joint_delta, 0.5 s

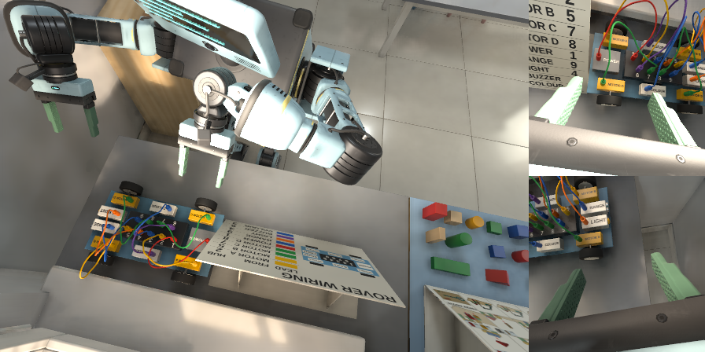R joints 152 65 -71 120 94 -94 45, 511 -282 965, 54 13 -83, 22 -97 -1, 80. L joints 155 23 -77 114 81 -102 92, 516 54 965, 63 0 -78, 5 -100 3, 80. Torso joints 181. Base. Camera 713 252 1565, -38 -9 -92, -34 94 5

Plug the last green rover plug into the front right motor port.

R500500500500500499500500 L499517505513507495497500 B500500500
